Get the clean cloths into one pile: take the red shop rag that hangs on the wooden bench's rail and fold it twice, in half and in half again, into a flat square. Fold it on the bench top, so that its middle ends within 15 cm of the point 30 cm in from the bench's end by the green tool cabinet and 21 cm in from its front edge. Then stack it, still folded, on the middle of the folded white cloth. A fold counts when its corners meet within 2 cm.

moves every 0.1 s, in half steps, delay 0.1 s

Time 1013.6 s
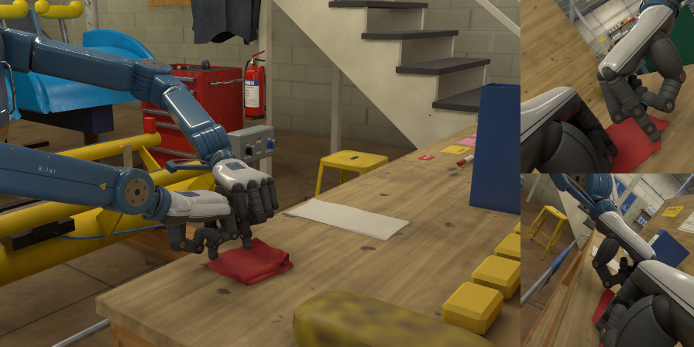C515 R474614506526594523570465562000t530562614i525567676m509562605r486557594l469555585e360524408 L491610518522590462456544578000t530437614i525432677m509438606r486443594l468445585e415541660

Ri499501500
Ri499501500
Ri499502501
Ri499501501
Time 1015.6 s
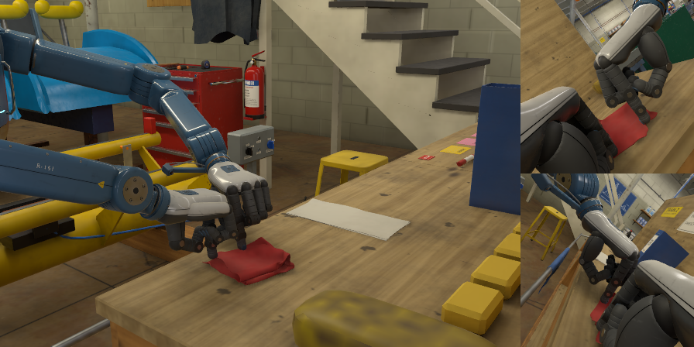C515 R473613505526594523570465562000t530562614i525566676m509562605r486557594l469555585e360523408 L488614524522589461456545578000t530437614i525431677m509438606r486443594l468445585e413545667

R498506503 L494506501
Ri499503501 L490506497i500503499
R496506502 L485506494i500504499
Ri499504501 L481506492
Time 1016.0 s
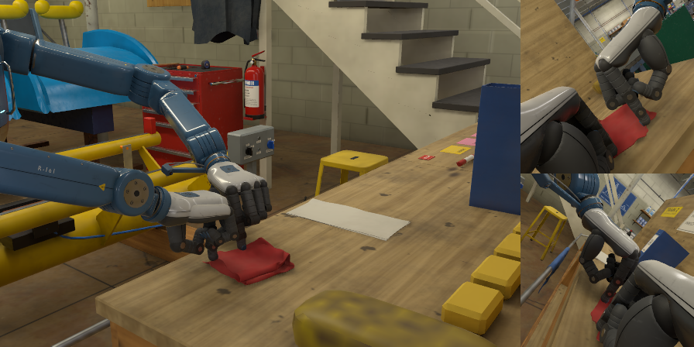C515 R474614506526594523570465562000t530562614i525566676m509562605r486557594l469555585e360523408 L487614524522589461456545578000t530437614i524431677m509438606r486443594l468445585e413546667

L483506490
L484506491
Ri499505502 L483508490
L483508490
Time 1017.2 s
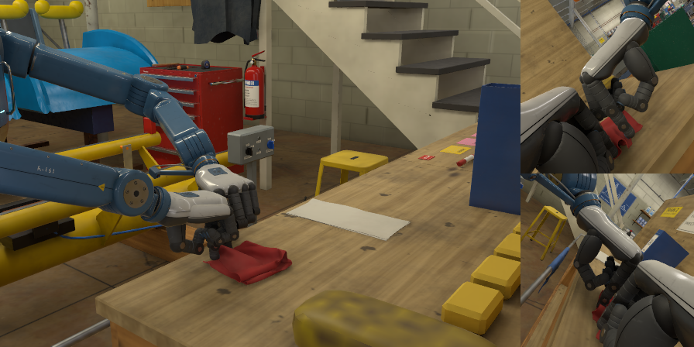C515 R474614506526594523570465562000t530562614i524569677m509562605r486557594l469555585e360523408 L481614519522589461456545578000t529438614i525434676m509438606r486443594l468445585e410554665

Li499498501
Ri500501500
Li499497501
hold
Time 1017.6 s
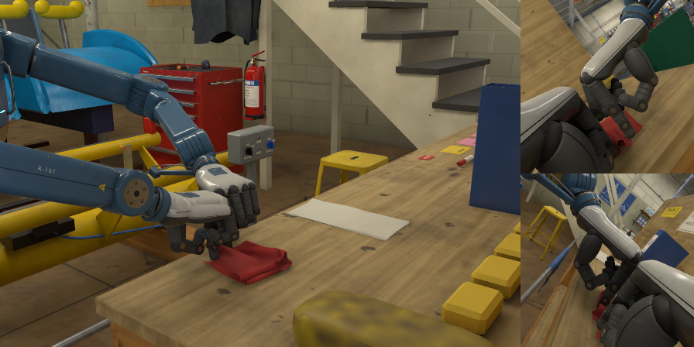C515 R474614506526594523570465562000t530562614i525568677m509562605r486557594l469555585e360523408 L481614519522589461456545578000t530438614i525433676m509438606r486443594l468445585e410554666

Ri499503501
Ri499504501
R494498501
R496488499
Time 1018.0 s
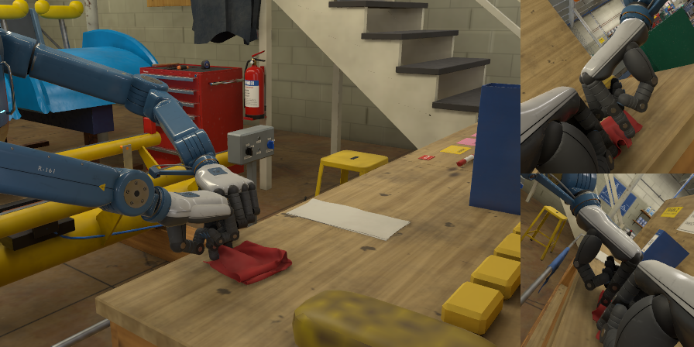C515 R474614506526594523570465562000t530562614i524568677m509562605r486557594l469555585e360523408 L481614519522589461456545578000t530438614i524432677m509438606r486443594l468445585e410554666

R497478490
R499468477i499503501
R504472464
R512482457i500501501 Li499498501
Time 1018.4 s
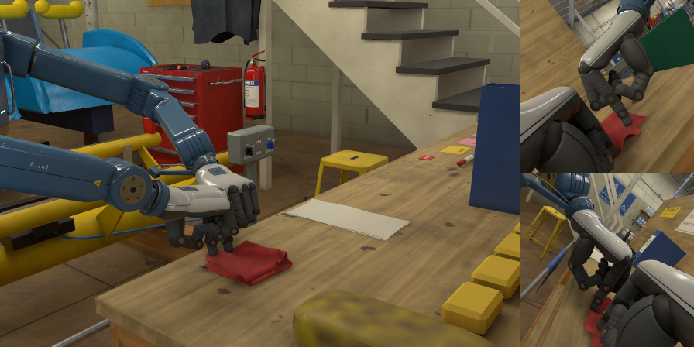C515 R474609501526594523570465562000t530562614i525567677m509562605r486557594l469555585e358521407 L481614519522589461456545578000t530437614i524433677m509438606r486443594l468445585e410554666

R511492468 L497498500
R505496486 L499486502
Ri500499500 L508474506494500498500
Ri500498500 L522464511486500492500i500501500
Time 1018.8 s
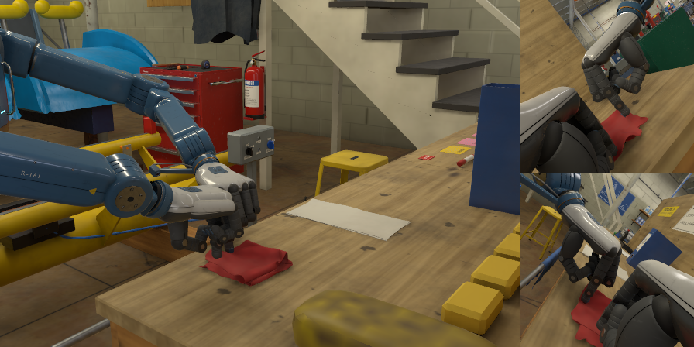C515 R476608495526594523570465562000t530562614i525568677m509562605r486557594l469555585e355520406 L482612519522589461456545578000t530437614i524431677m509438606r486443594l468445585e411553666

Ri500499500 L535472513483500490500
Ri500501500 L543486512480500490500
L537496510483500493500
L515500506
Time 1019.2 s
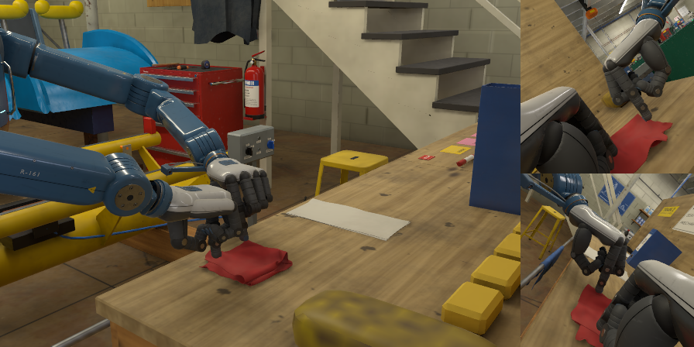C515 R476608495526594523570465562000t530562614i525566676m509562605r486557594l469555585e355520406 L490607521528582450460557572000t530437614i524431677m509438606r486443594l468445585e410554668

hold
Ri499502501
hold
hold
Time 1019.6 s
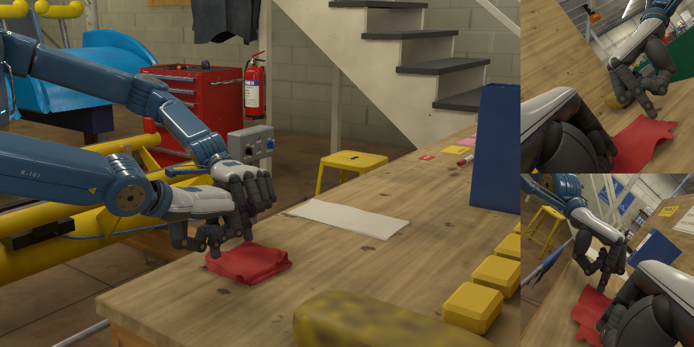C515 R476608495526594523570465562000t530562614i525566676m509562605r486557594l469555585e355520406 L491607521528581449460559571000t530437614i524432677m509438606r486443594l468445585e410554668

Ri500502501 L499498502
Ri500501500 L500496503
hold
hold
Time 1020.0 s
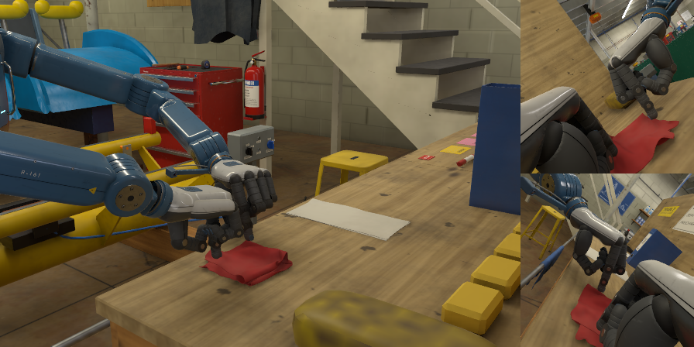C515 R476608495526594523570465562000t530562614i525566676m509562605r486557594l469555585e355520406 L492607521529581449460559570000t530437614i524432677m509438606r486443594l468445585e410553668

hold
R496496502502506501500i499502501
R496496502503510502500
R495496504502514504500
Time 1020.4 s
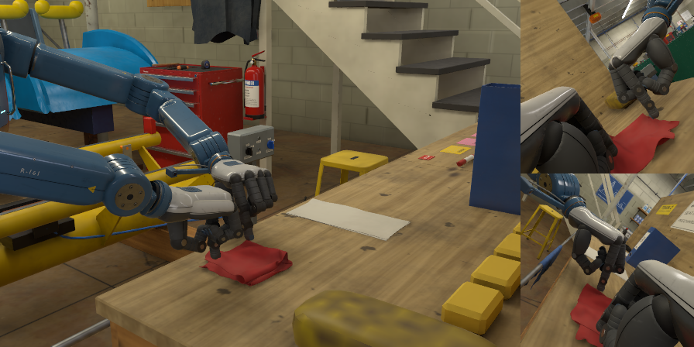C515 R476608495526594523572465560000t530562614i525566676m509562605r486557594l469555585e355520406 L492607521529581449460559571000t530437614i524432677m509438606r486443594l468445585e410553668

R495496504504516505500i500502501
R494496501504518505500
R494496501505522506500
R495494504508524506500
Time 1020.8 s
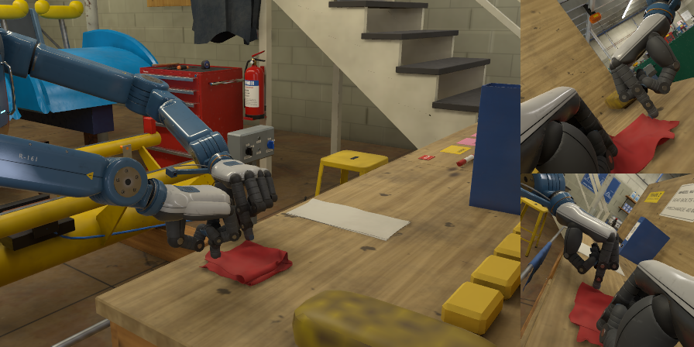C515 R475607495525594522580467549000t530562614i525567677m509562605r486557594l469555585e354520405 L492607521528581449460559571000t530437614i524432677m509438606r486443594l468445585e410553668

R494494501507528507500
R494494498509530509500
R495494496509532509500
R496494499509534509500
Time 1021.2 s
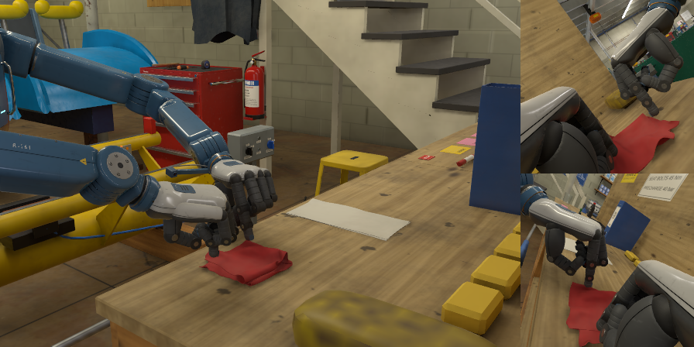C515 R475607494524594524591470529000t530562614i525567676m509562605r486557594l469555585e352522404 L492607521528581449460559571000t530437614i524432677m509438606r486443594l468445585e410553668

R496494499509534509500
R494494498509532509500
R494496498507532510500
R496494499507532510500
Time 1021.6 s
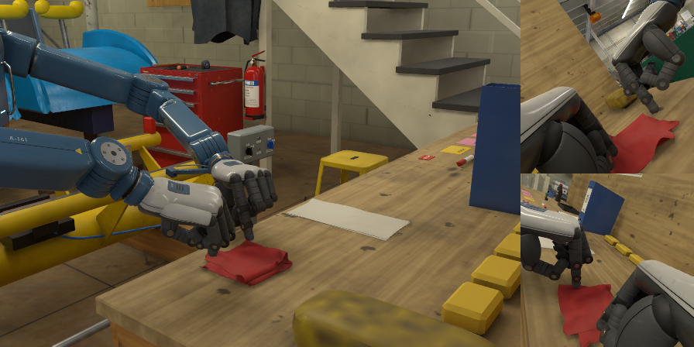C515 R474606493524594525597475503000t530562614i525567676m509562605r486557594l469555585e351524405 L492607521528581449460559571000t530437614i524432677m509438606r486443594l468445585e410553668

R494496501507532510500
R493496500507532510500
R494496498507532510500
R494496498507532510500
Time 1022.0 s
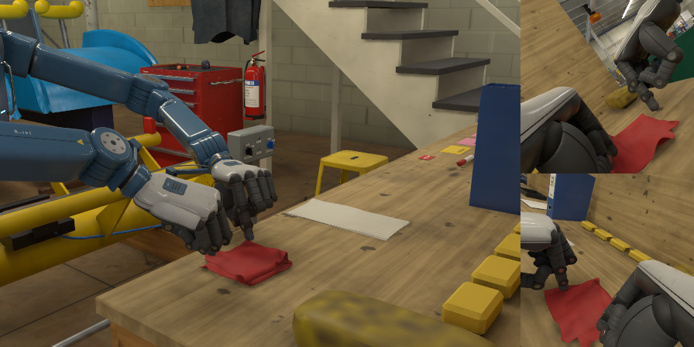C515 R473605492523594526596483477000t530562614i525567676m509562605r486557594l469555585e354525405 L492607521529581449460559571000t530437614i524432677m509438606r486443594l468445585e410553668

R494494498507532510500
R494494501507532510500
R494496501506532512500
R496496499506530512500
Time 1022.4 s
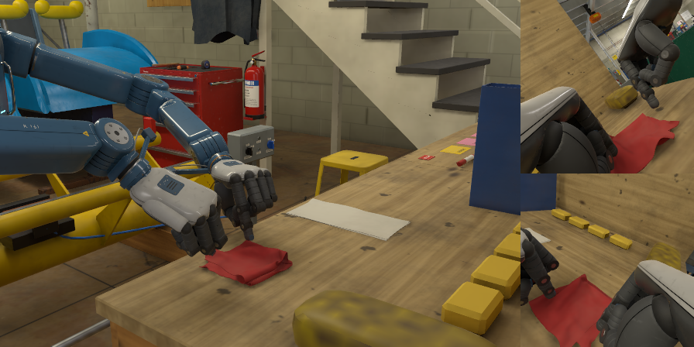C515 R472604492523594527588492453000t530562614i525567676m509562605r486557594l469555585e357526407 L492607521529581449460559571000t530437614i524432677m509438606r486443594l468445585e410553668

R494496501506524509500
R494498501504516508500
R496498502501510506500
hold
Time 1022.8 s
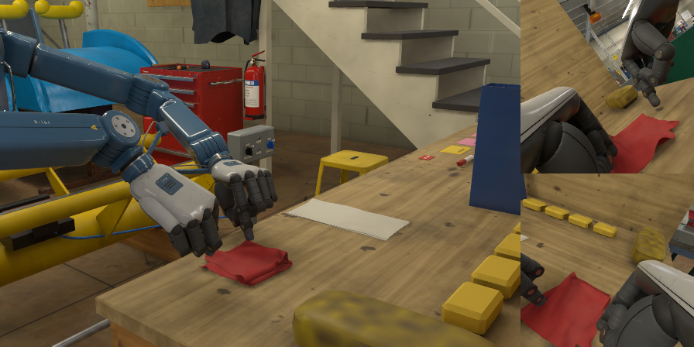C515 R472604491522594527579499439000t530562614i525567676m509562605r486557594l469555585e361528409 L492607521529581449460559571000t530437614i524432677m509438606r486443594l468445585e410553668

R498496503
R498496503500500500500
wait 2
R497498500
hold
R498498499
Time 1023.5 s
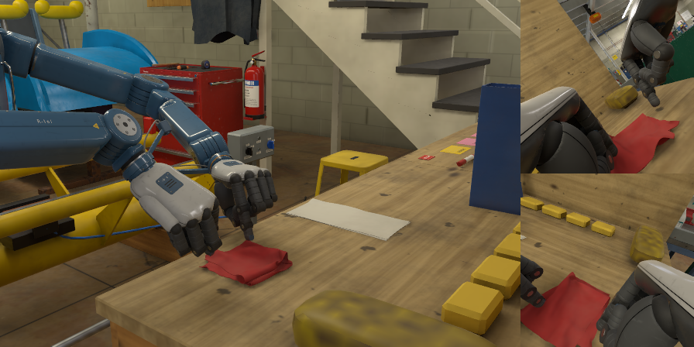C515 R472604491522594527578500438000t530562614i525567676m509562605r486557594l469555585e362528409 L492607521529581449460559571000t530437614i524432677m509438606r486443594l468445585e410553668

R498498499
hold
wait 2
Rt499501508i498511503
Rt497491538i496535506
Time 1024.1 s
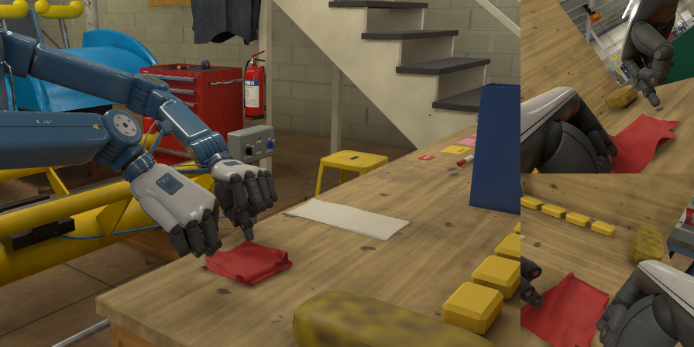C515 R472604491522594527578500438000t530562614i525567677m509562605r486557594l469555585e362528409 L492607521529581449460559571000t530437614i524432677m509438606r486443594l468445585e410553668

Rt494459560i496563504
Rt493433551i498564499l501501500
Rt494433523
Rt498461502i501524494
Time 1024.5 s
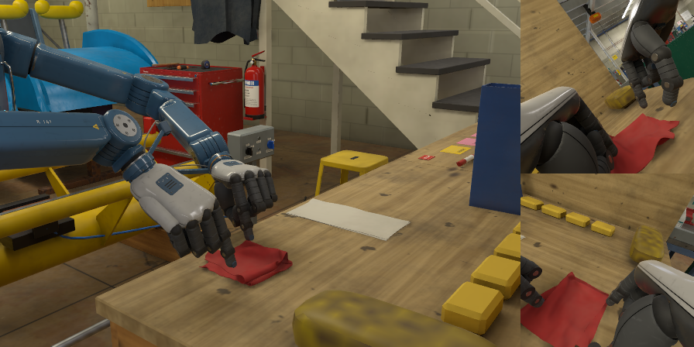C515 R472604491522594527578500438064t523512678i521632681m509562605r486557594l469555585e362528409 L492607521529581449460559571000t530437614i524432677m509438606r486443594l468445585e410553668

Rt499485498l501500500
Rt500494499
hold
hold
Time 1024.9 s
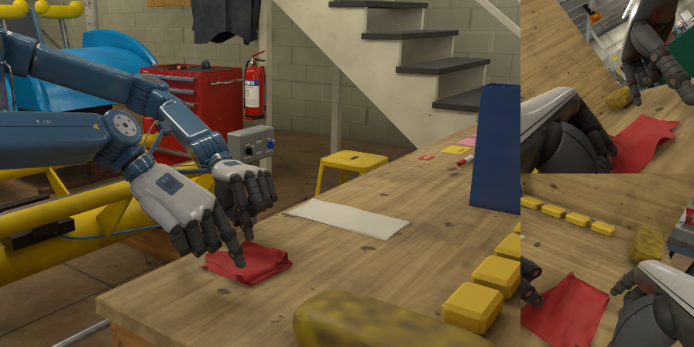C515 R472604491522594527578500438098t521486676i522648676m509562605r486557594l470555585e362528409 L492607521529581449460559571000t530437614i524432677m509438606r486443594l468445585e410553668

hold
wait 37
Rt500508502i500491502
Rt500511502i500488502
Rt500513501i500486501
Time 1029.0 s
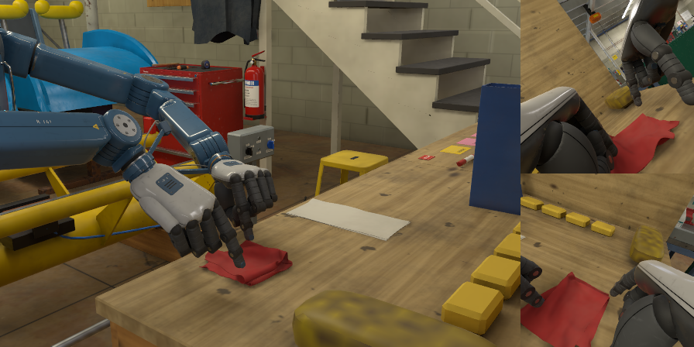C515 R472604491522594527578500438093t522488676i522643677m509562605r486557594l470555585e362528409 L492607521529581449460559571000t530437614i524432677m509438606r486443594l468445585e410553668

Rt500512500i500489500
Rt499510500i499490500
Rt499510500i499490500
Rt500511500i500489500
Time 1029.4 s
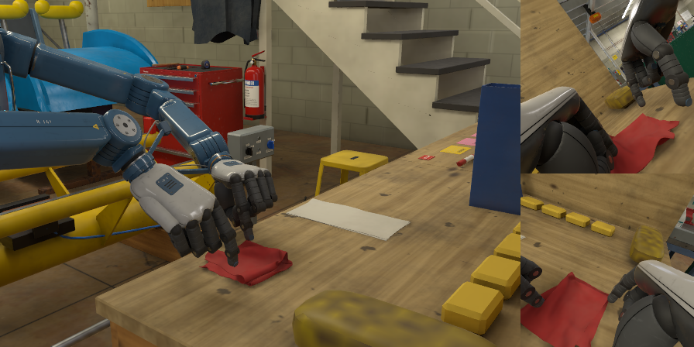C515 R472604491522594527578500438070t521503677i521628678m509562605r486557594l470555585e362528409 L492607521529581449460559571000t530437614i524432677m509438606r486443594l468445585e410553668

Rt500511500i500489500
Rt500511500i500489500
Rt500510500i500489500
Rt500510500i500489500
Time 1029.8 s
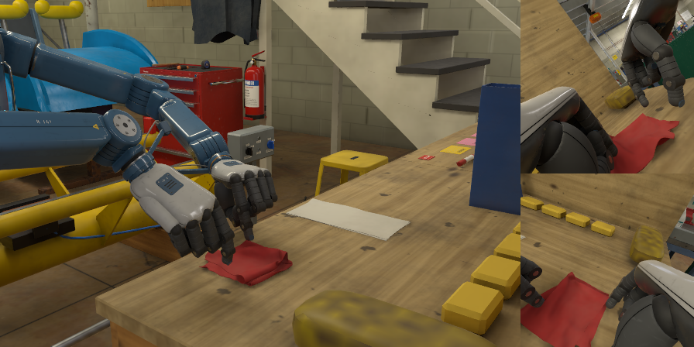C515 R472604491522594527578500438050t521517677i521613678m509562605r486557594l470555585e362528409 L492607521529581449460559571000t530437614i524432677m509438606r486443594l468445585e410553668

Rt500509500i500489500
Rt500509500i500489500
Rt500510500i500490500
Rt500510500i500495500
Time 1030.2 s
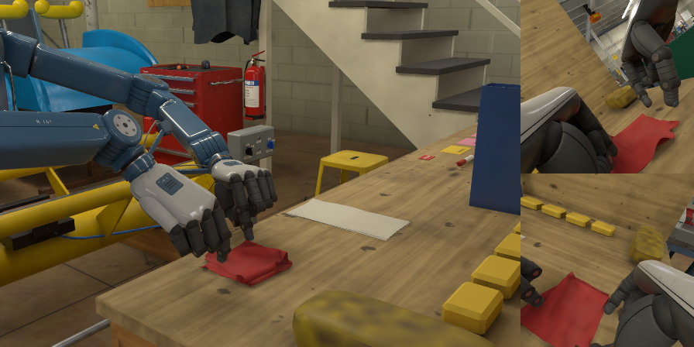C515 R472604491522594527578500438032t521528677i521600678m509562605r486557594l470555585e362528409 L492607521529581449460559571000t530437614i524432677m509438606r486443594l468445585e410553668

Rt500501500
Rt501508498i501490498m500500498r500501498l500500498
Rt500501500i500498500m499500500r500501500l501500500
Rt500503500i500498500r500500501
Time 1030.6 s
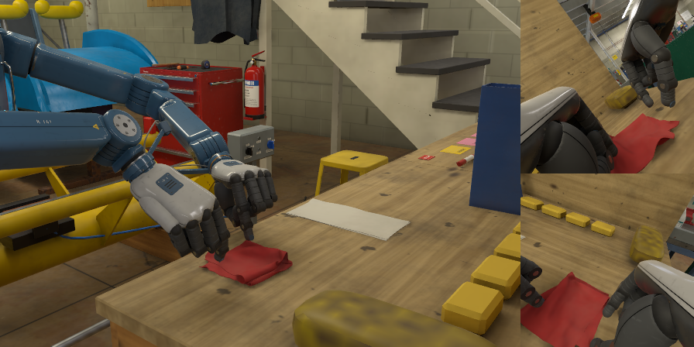C515 R472604491522594527578500438019t522536676i522592677m509562604r486557593l469555584e362528409 L492607521529581449460559571000t530437614i524432677m509438606r486443594l468445585e410553668

Rt501510498i501492498m500500498r500500498l501501498
Rt500501500i499502500m500500501r500499500l500500501
Rl500500501
Rr500500502
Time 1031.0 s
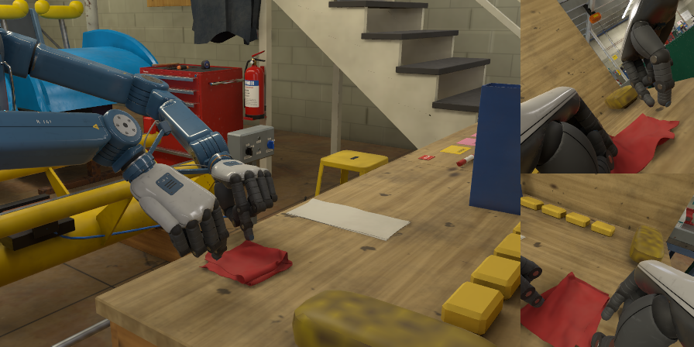C515 R472604491522594527578500438014t522541676i522590677m509562604r486557593l470556584e362528409 L492607521529581449460559571000t530437614i524432677m509438606r486443594l468445585e410553668

hold
hold
R499498502i500501500
hold
R498500503m499500500
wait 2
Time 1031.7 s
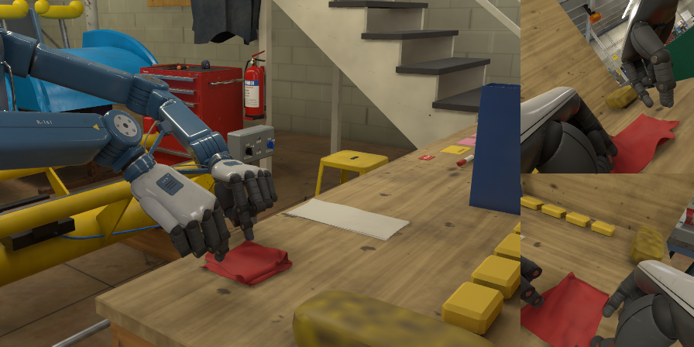C515 R472605491522594527578500438019t521538676i522595678m508562606r486557594l470556585e362528409 L492607521529581449460559571000t530437614i524432677m509438606r486443594l468445585e410553668

R499498502i500501500
R498500503
R498500503i501501500
R499500502
R499500502m499500500
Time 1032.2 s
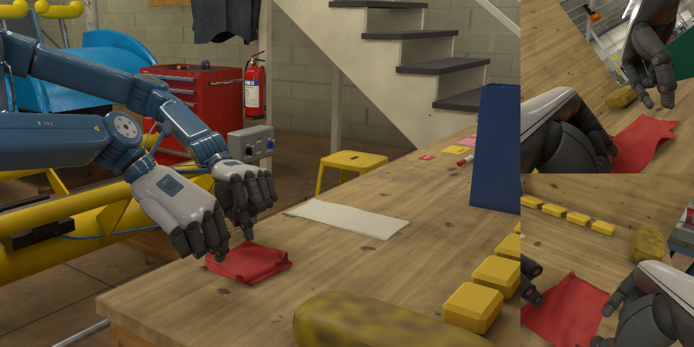C515 R472605491522594527578500438020t521538676i523595678m508562606r486557594l470556585e362528409 L492607521529581449460559571000t530437614i524432677m509438606r486443594l468445585e410553668

R498500503
R498500503
R499500502m499500500
R499500502
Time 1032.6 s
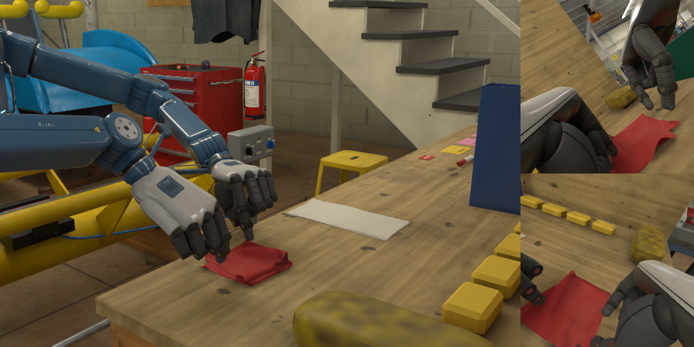C515 R472606491522594527578500438020t521538676i524595678m507562606r486557594l470556585e362529409 L492607521529581449460559571000t530437614i524432677m509438606r486443594l468445585e410553668

R498500503
R499500504i501500500
R500502503m499500500
R499502502
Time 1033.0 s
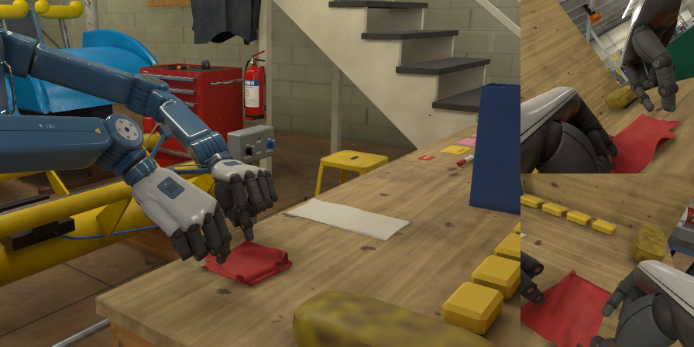C515 R472606492522594527578500438020t521538676i524595678m507562606r486557594l470556585e363529410 L492607521529581449460559571000t530437614i524432677m509438606r486443594l468445585e410553668

R498502503i501500500
R498502503
R498502503m499500499
R499502504
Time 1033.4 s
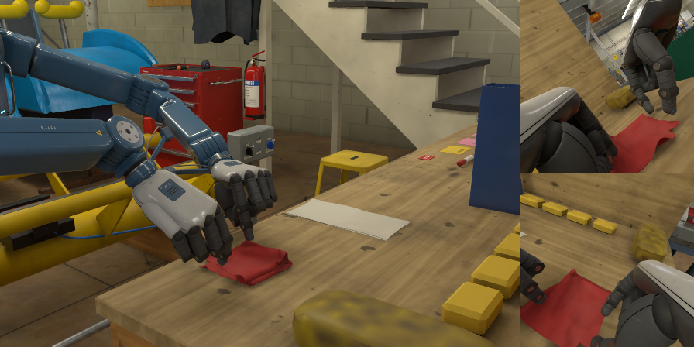C515 R473608492522594527578500438020t521538676i526595678m506562606r486557594l470556585e363530410 L492607521529581449460559571000t530437614i524432677m509438606r486443594l468445585e410553668

R499502504
R499502504
R499502504
R498502503
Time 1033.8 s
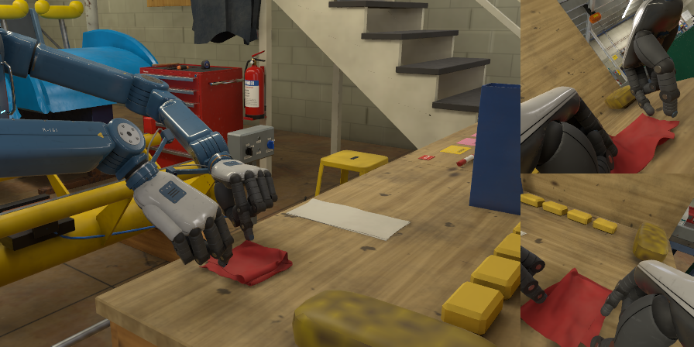C515 R473609492522594527578500438020t521538676i526595678m505562605r486557594l470556585e364530410 L492607521529581449460559571000t530437614i524432677m509438606r486443594l468445585e410553668

R498502503m499500500
R499502504
R499504504i501500500
R499504504
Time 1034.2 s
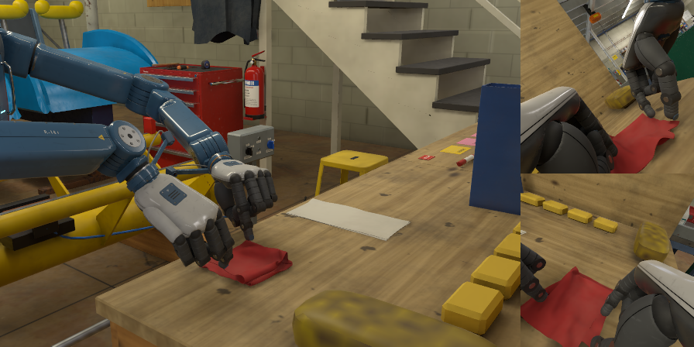C515 R473610493522594527578500438020t521538676i526595678m505562605r486557594l470556585e364531410 L492607521529581449460559571000t530437614i524432677m509438606r486443594l468445585e410553668

Rm499500500
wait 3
Rm499500500
R499496502
Ri500501500
Rm499500500
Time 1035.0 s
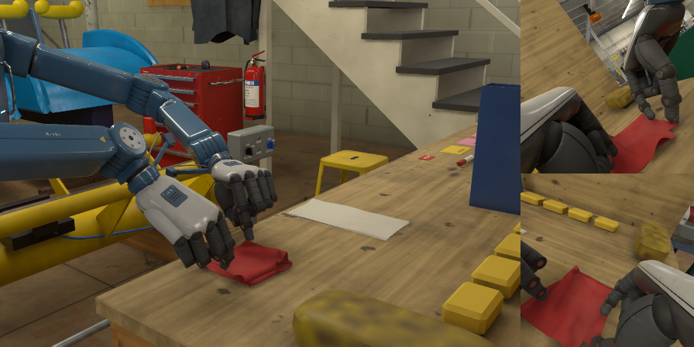C515 R473611493522594527578500438020t521538676i528595678m504562605r486557594l470556585e365531411 L492607521529581449460559571000t530437614i524432677m509438606r486443594l468445585e410553668

hold
Ri500500501m499500500
hold
Ri501500500m499500501
Rm499500501
R500500497504508505500m498500501
R500504493507514507500
R501506496m499500500
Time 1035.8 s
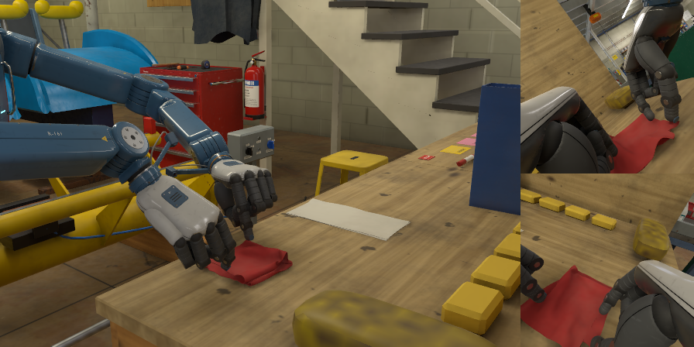C515 R474611492521594528576503435020t521538676i530596678m502562605r486557594l470556585e365531411 L492607521529581449460559571000t530437614i524432677m509438606r486443594l468445585e410553668

R498508499502504501500m499500500
R499506502i500499500
R498506503t500507499i498498499m501500499r500500498l500500499
R496506502t501516496i498489496m503500496r500500496l501500496
